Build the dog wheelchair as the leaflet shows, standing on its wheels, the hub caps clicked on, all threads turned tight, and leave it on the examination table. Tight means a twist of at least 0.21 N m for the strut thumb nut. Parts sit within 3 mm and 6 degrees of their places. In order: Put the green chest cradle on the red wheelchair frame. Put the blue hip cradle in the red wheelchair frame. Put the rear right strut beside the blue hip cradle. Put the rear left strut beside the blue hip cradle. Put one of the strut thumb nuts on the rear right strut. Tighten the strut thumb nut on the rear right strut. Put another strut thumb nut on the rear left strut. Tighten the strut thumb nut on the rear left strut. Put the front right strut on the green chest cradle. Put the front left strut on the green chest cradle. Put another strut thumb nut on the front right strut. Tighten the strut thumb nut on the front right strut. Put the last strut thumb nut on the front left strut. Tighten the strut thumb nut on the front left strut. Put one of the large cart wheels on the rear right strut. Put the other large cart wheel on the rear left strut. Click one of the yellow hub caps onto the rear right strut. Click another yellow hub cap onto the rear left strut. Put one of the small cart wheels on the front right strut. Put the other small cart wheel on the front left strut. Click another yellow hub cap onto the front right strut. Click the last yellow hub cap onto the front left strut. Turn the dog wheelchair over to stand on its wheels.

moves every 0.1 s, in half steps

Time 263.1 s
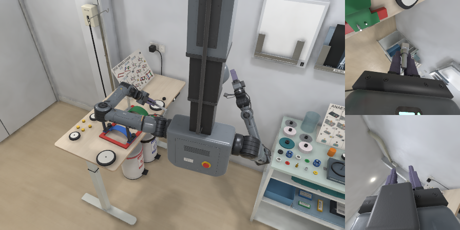C541 R590721608475442577540567563034e632815508 L463795620576563517546431556015e393738531

R439550443543490470500 L626496469487514464500
R431558434547492468500 L624490463485516466500
R425564427549496470500 L621486458482518467500
R425568427550502473500 L618480454482520469500
R425572429550504475503 L613478445480524471500
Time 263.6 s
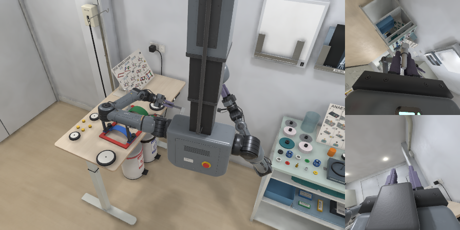C541 R570738589453425547552520583034e632822493 L497791608592539494534428561015e395747540

R425578433548504476500 L608476436478528473500
R426582435548506476500 L603476430477532475500
R428586439547506478500e512492500 L596476421475534478500
R431590446547506480503e514488512 L587478413474538482500
R432594450547506482500 L566484418475536488500
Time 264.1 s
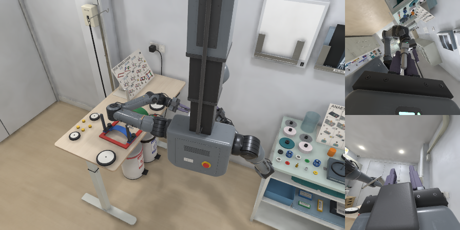C541 R550761573439422516556472578037e633821490 L523785586590515458541436565015e403759555

R434594454547504482500 L544490429479532493500
R439592461542502486500 L526496441482528497500e526518532
R448580470536502489500 L518498456488522500500
R454538481521500491500 L509498477494512501500
R463496491509500495500
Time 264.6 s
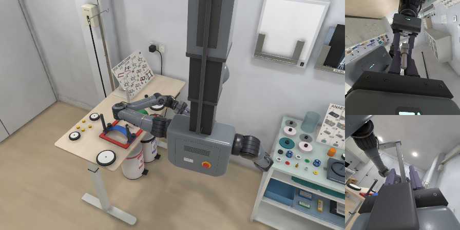C541 R536779565431428494553444564037e634818500 L529784574580508440553444563015e409765563

R478488497
R492496499 L498500500
hold
hold
R492492499
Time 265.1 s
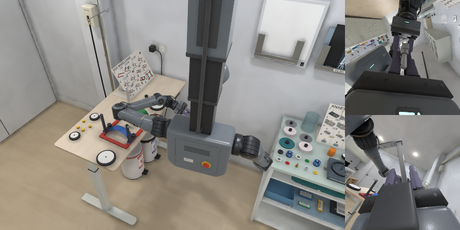C541 R534778564431428494553444564037e633818501 L529784574580508440553443563015e409765563

R484482498
R478476497
R478476497500500500463
R482480497
R486486498
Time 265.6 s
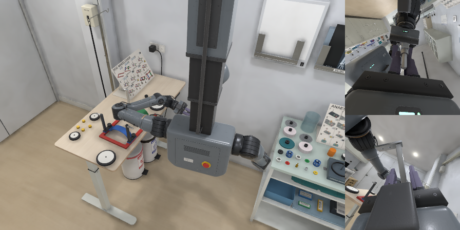C541 R528772564431428494553444564034e631818504 L529784574580508440553443563015e409765563

R492492499
hold
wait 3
L500500500500500500516
hold
hold
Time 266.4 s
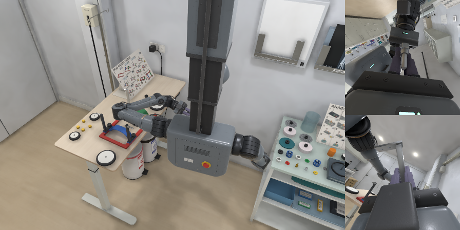C541 R528771563431428493553444564015e630818504 L529784574580507440553444564020e409765563

hold
hold
hold
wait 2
L473498520
L450488537
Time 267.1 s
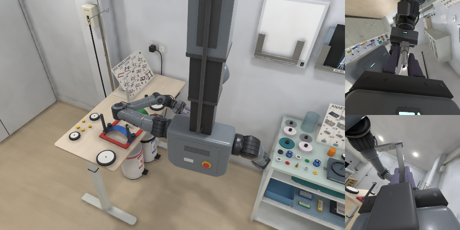C541 R528771563431428494553444564015e630818504 L525784577580507440553443564031e409764562

L459448535
L483408522504500501500
L498386514506500499500
R502496498502502500500 L505380511506498499500
R507474495512504504500 L507378509506498501500
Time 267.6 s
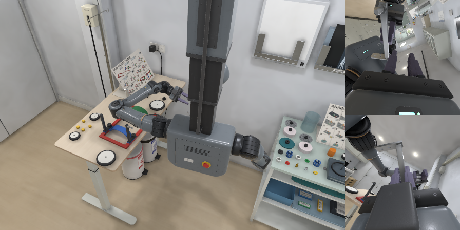C541 R528770563431428493554443562015e631818504 L522756582581510442552441562031e407758561

R515450492521506507500 L509376511506498501500
R524428487529510508500 L514378516510496499500
R533414478535512507500 L517396521514492498500
R541406467539512508500 L521478521516490498500e510484514
R548402460544510506500 L521568523518488499500e491496495
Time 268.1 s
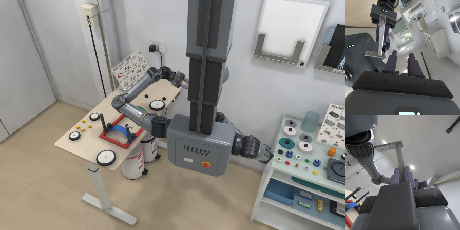C541 R536748557434429476562430536015e636812509 L526737587584517449548433557031e411754567

R553402453544510504500 L513614520514488498500
R558406450542510504500e549448513 L506622515508492499500
R560412446540510502500 L503614510506494501500
R563418440538510501500 L501600510506494499500
R565424436536508501500 L499580506
